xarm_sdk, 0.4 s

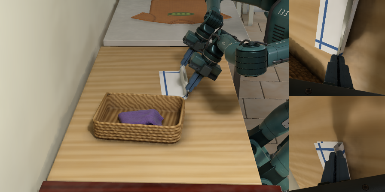R 457 -99 44, 53 3 -85, -85 -4 -53, 2. L 443 144 44, 52 3 -85, -85 -4 -52, 2. Base. Camera 507 1676 758, 6 -90 -44, -100 -6 -2
right.set_servo_cartesian([457.5, -99.0, 44.0, -148.2, 0.3, -87.0])
right.set_gripper_position(13)
left.set_servo_cartesian([443.3, 143.6, 44.1, -148.4, -0.1, -87.1])
left.set_gripper_position(14)
base.move(0.0, 0.0, 0.0)

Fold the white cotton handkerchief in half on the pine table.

right.set_servo_cartesian([440.3, -99.6, 30.3, -144.6, 0.3, -87.0])
right.set_gripper_position(0)
left.set_servo_cartesian([425.6, 141.9, 30.0, -144.7, -0.4, -87.0])
left.set_gripper_position(0)
base.move(0.0, 0.2, 0.0)
